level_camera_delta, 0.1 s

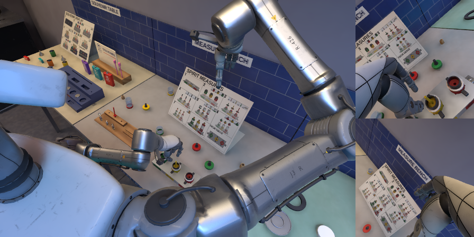R 145 392 589, 0 100 0, 35 0 93, 104, tips 9 -10 133, 25 112 135, 7 113 135, -11 113 131. L -10 775 519, 6 100 4, -77 7 -63, 11, tips 15 -32 134, 17 -70 136, 7 -47 80, -11 -43 71. Base. Camera 892, 0 72 70, 100 -1 0

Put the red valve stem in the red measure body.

R500500500500500500500t500500500 L468479530500500501499t500500500i500500500m500500500r500500499 B500500500
